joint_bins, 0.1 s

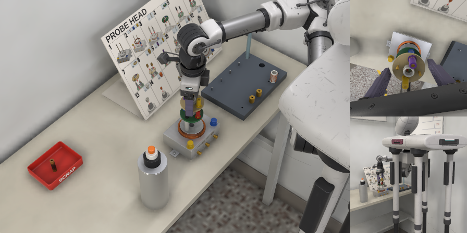R joints 59 100 -80 129 -76 91 35, 601 43 168, 0 0 -100, 59 -81 0, 80. Torso joints 687. Base. Camera -97 766 1258, 48 -45 -76, -70 -72 -1

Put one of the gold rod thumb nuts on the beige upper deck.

128 128 130 128 129 129 128 186 128 128 128 128
